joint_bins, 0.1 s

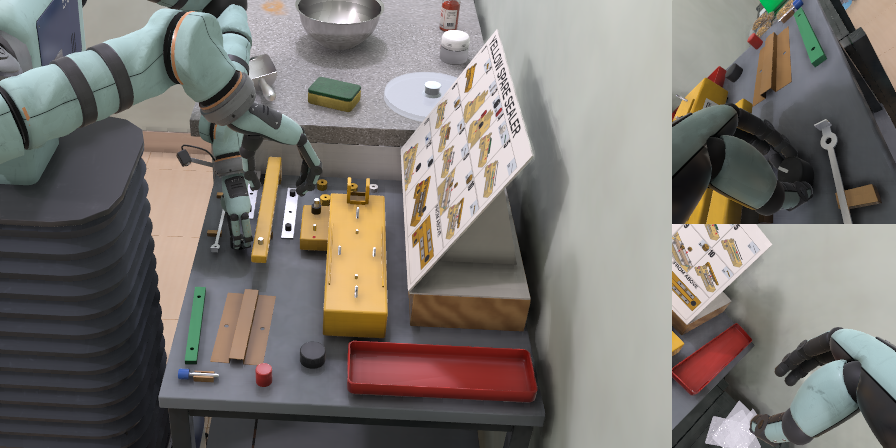R joints 69 100 -49 122 109 -79 65, 436 -332 1191, 0 0 -100, 100 6 0, 41, tips 13 14 104, 18 67 105, 3 67 105. L joints 54 44 -90 112 41 -43 47, 328 33 817, 0 -1 -100, -41 91 -1, 22, tips 13 -22 104, 18 -56 105, 3 -57 105. Torso joints 321. Base. Camera 515 -1179 1769, -1 80 -60, 100 4 4

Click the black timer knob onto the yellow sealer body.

116 127 124 135 108 143 130 115 128 128 128 128 129 128 128 130 128 130 130 129 132 130 126 129 21 128 128 128 128 128 128 128 128 128 128 128 128 128
